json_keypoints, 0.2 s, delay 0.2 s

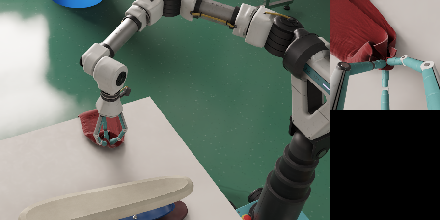R 588 -321 42, 0 0 -100, 14 99 0, 5, tips 0 -4 198, 10 5 198, -9 6 198. Base. Camera 1145 724 1336, -43 -58 -69, -86 49 12
{"arm": {"points": [587.9, -321.1, 162.5, 586.0, -333.2, 42.5, 589.5, -308.5, 42.5], "thumb": [0.0, -4.3, 198.0], "index": [10.2, 5.4, 198.1], "middle": [-9.2, 5.8, 198.3]}, "base": [0.0, 0.0, 0.000]}

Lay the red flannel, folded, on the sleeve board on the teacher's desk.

{"arm": {"points": [624.9, -261.4, 164.3, 623.9, -271.0, 44.3, 627.2, -251.3, 44.3], "thumb": [0.0, 1.7, 195.9], "index": [1.3, 0.9, 194.8], "middle": [-2.6, 1.1, 195.5]}, "base": [0.0, 0.1, 0.000]}
